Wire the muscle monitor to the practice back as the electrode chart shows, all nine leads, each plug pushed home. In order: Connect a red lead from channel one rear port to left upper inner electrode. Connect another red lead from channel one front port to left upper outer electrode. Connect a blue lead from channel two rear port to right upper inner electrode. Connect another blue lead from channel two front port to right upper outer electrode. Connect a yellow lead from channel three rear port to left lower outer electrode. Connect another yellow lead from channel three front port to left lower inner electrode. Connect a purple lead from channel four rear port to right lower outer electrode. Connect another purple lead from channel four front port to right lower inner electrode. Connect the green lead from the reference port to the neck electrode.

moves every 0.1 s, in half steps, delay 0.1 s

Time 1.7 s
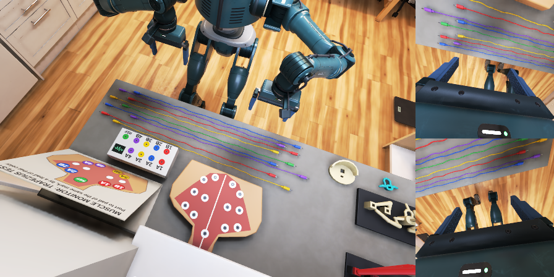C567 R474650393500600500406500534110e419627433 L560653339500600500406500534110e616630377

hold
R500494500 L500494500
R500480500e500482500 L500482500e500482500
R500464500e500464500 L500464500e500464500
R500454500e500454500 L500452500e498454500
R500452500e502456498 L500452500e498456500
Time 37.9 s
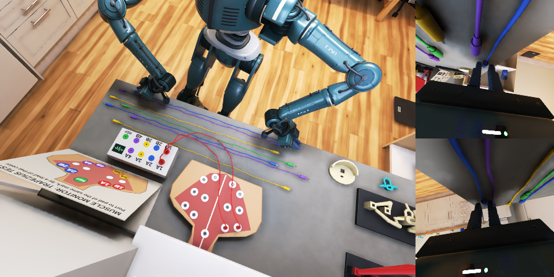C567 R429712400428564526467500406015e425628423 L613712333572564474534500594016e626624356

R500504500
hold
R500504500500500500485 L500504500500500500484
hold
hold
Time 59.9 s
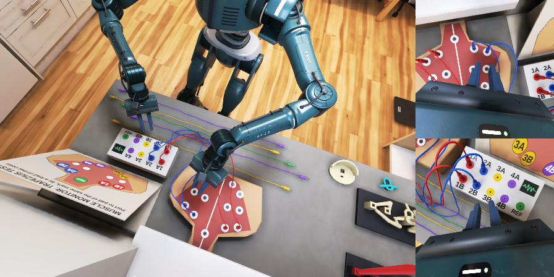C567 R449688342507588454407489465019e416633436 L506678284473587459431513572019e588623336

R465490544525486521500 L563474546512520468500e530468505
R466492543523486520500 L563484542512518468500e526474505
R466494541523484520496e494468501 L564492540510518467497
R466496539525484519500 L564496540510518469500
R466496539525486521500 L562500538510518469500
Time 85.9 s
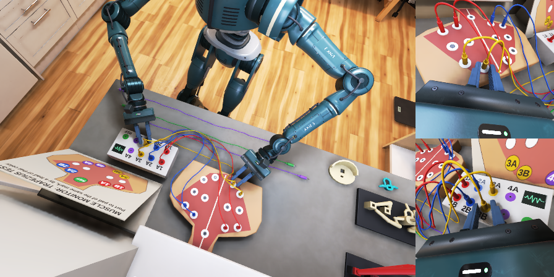C567 R450697328518559421402500478021e418649441 L537699289433553448439500579019e625631357

R500498502 L502496502
R496486513504498503500 L513474508500502498500
R493474525507496505500 L523454516501502494500
R494476523509496508500e480466507 L524456515499502492500
R495488517511496508500 L518474511502502490500
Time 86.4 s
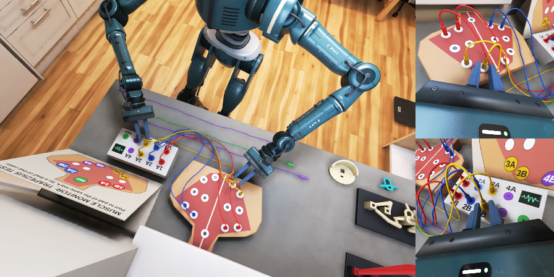C567 R449693331517562423403498476019e415644443 L540692292434555449440502580019e629623359

R496492511511494508500 L515482507502504488500
R496492511509494508500 L513480508502506488500
R496490511509496508500 L512480510502506488500
R495490515512494510500 L516474513503506484500
R492486523519490518500 L528462515505508474500
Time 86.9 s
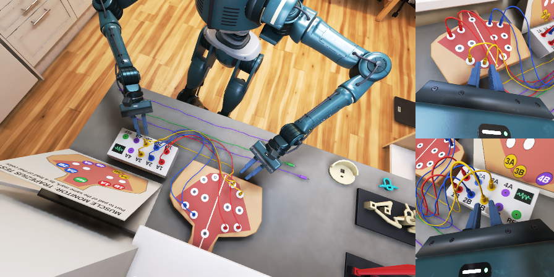C567 R447690335515571431405492471019e413638442 L545685294440565453444508582019e632619363

R488484530523488520500 L537454519506512467500
R488484530525488521500e499478496 L543458520506514465500e516496521
R489488528527488521500e501458484 L548468515506514465500
R491490527527488521500 L549476511505512464500
R487490526524488523497 L553484508505512464497
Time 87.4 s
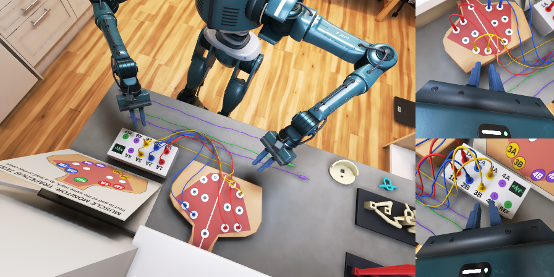C567 R444686343506587451412482457019e413627439 L557675299459584463459519589019e636617368

R489496526524488523500 L552490507506512465500
R489498526526488523500 L552496505506512465500
R489500524527488521500 L551500501505512464500
R489500524525488521500 L549504501505512464500
R489504524525488521500 L548506503505512464500
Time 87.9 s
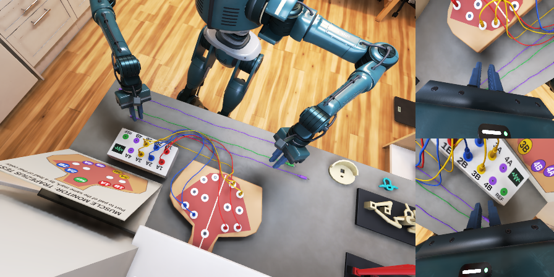C567 R441686350491596472422476442016e416620433 L571674301486595471477525594016e635617367

R487504524524488523500 L548510503506512465500
R490506523524488523500 L547512500506512465500
R490508521524488523500 L547516500505512464500
R490510521527488521500e526488468 L547518500505512464500
R492512521527488521500e526492468 L545518500506512465500
